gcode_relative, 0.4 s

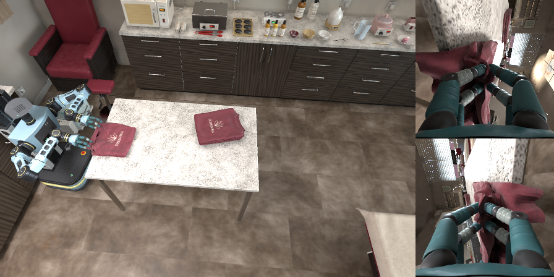R 557 -106 61, 95 0 -32, -32 0 -95, 0, tips 19 -11 130, 19 5 127, -19 7 128, -19 -10 130. L 558 71 61, 95 0 -32, 32 0 95, 0, tips 19 12 129, 19 -5 127, -19 -6 128, -19 9 129. Base. Camera 1521 -904 1540, -8 55 -83, 99 16 1

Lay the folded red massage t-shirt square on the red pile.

T1 G91 G1 X-8.1 Y-0.2 Z-17.1 A0.0 B-5.2 C0.0 S0.0
T2 G91 G1 X-7.8 Y-0.4 Z-17.3 A-0.2 B-5.3 C-0.1 S0.0
